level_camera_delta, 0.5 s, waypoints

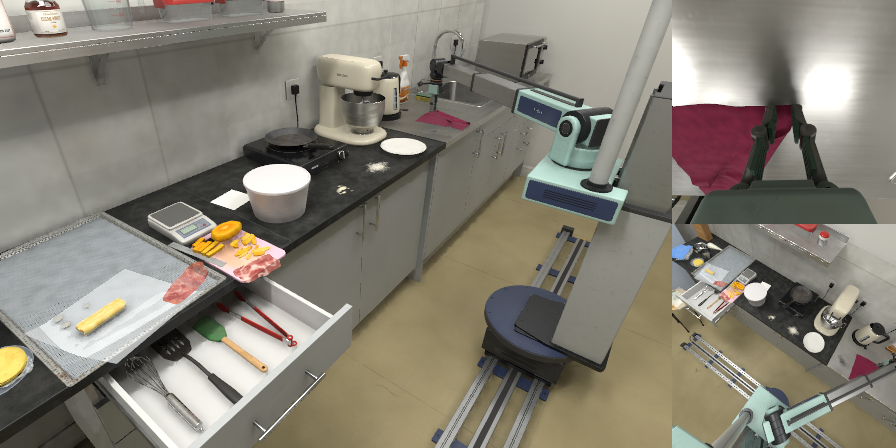R 538 674 2286, 0 100 0, 56 0 83, 19. Base. Camera 834, 0 53 85, 100 0 0

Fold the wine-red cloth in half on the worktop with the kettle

R499504499500500500484
